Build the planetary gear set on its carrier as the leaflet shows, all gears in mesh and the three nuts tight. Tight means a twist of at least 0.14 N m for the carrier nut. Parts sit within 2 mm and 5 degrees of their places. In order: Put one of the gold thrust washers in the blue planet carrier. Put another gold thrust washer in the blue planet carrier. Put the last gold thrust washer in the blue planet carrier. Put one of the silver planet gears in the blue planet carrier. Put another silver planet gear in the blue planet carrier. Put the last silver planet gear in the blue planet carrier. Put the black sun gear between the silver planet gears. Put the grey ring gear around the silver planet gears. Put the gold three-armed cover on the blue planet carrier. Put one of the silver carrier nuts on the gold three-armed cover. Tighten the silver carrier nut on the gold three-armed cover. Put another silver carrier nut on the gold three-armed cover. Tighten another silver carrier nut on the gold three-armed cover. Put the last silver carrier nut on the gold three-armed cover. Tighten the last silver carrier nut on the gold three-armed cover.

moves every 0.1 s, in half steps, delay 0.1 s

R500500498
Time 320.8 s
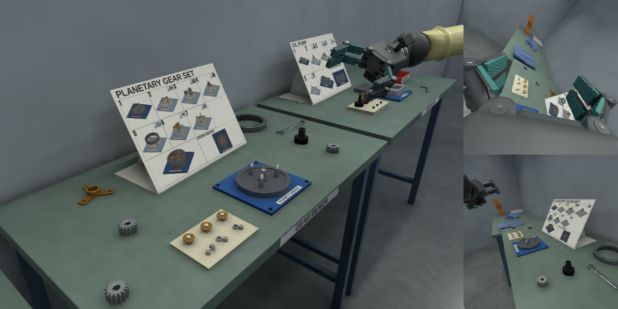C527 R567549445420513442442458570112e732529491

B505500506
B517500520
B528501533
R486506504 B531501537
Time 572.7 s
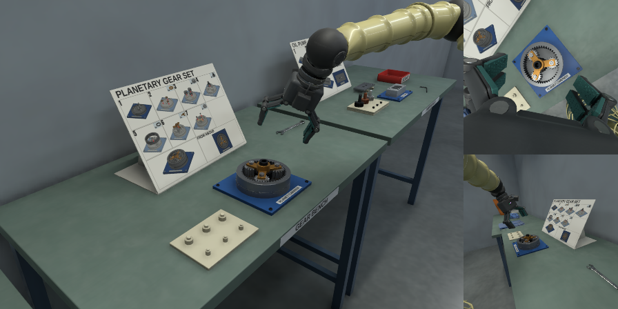C527 R536587462465590527592538494112e660526508

R527474474516474512500
R521478479514478510500
R516482486511484509500
R509490491
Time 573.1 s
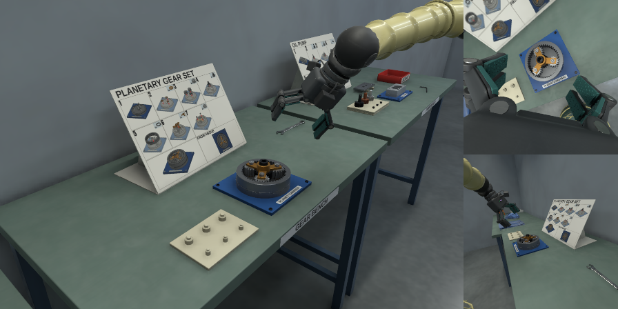C527 R541582457452583529588545516112e668526508

hold
hold
hold
hold
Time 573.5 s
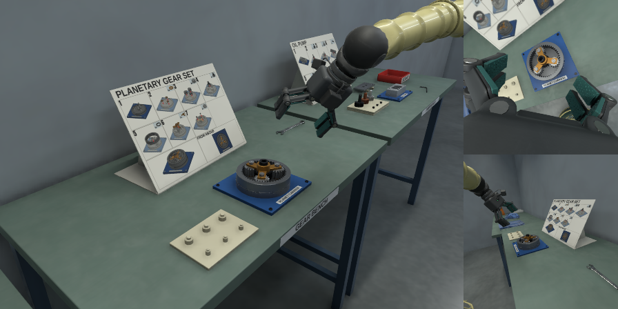C527 R542581456451582530587546518112e668526508

hold
hold
hold
hold
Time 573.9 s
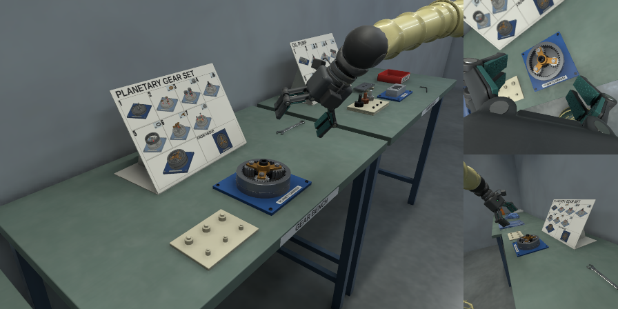C527 R542581456451582530587546518112e668526508

hold
hold
hold
hold
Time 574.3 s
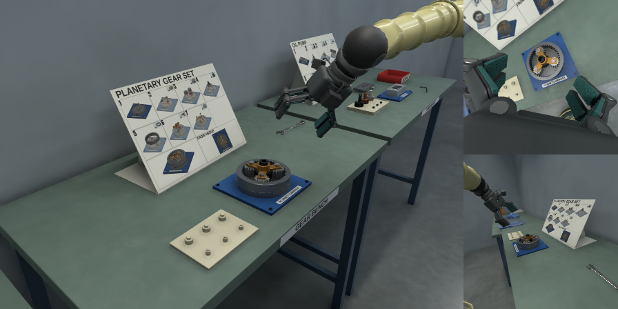C527 R542581456451582530587546518112e668526508

done
